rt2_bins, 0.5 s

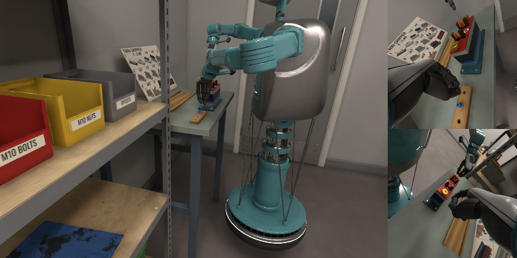R 379 -186 1013, -1 -12 -99, 16 98 -12, 0, tips 32 78 95, 29 110 121, 6 40 64. L 389 166 919, 1 -1 -100, -58 82 -2, 4, tips 16 -36 124, 23 -54 125, 7 -55 126. Base. Camera 297 1230 1210, 11 -92 -37, -99 -13 3

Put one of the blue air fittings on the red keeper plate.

0 128 128 128 128 128 128 255 128 128 128 128 128 128 128 128 128 128 118 185 128 128 133 255 127 128 128 128 128 128 128 128 128 128 128 128
